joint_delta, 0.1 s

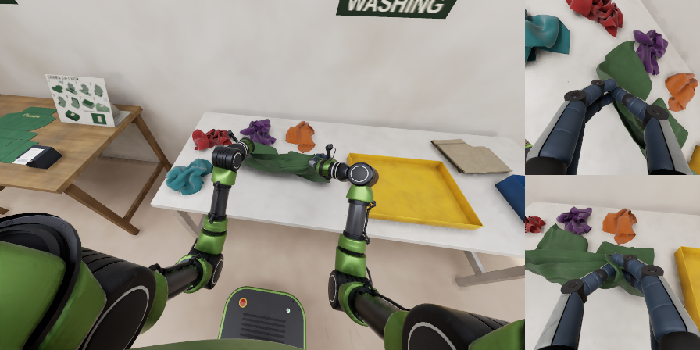R joints 4 12 115 53 -85 63, 663 -144 225, 84 17 -52, 24 -97 6, 0, tips 0 -1 143, 12 7 148, -12 12 143. L joints -7 12 119 11 -64 131, 664 180 225, 62 25 -74, 63 -72 29, 0, tips 0 8 145, 12 -3 148, -12 -4 147. Torso joints 571. Base. Head 8 52. Camera 108 10 790, 61 9 -79, 14 -99 0

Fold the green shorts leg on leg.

R504454525500494488500t500526482i500469483m500488495 L505445529531518478500t500484493i500515493m500512495 B500500500
